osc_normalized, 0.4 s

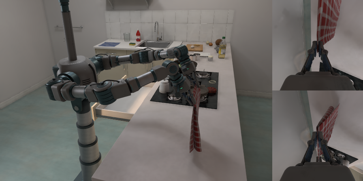R 730 -92 1259, 49 21 -85, -87 1 -50, 4. L 730 107 1262, 50 -21 -84, -86 -1 -50, 5. Base. Camera 823 -1125 1792, -32 85 -42, 94 34 -4

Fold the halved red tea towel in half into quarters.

[0.001, -0.002, -0.001, 0.000, 0.000, 0.000, 0.89, 0.000, 0.000, 0.000, 0.000, 0.000, 0.000, 0.87, 0.000, 0.000, 0.000]
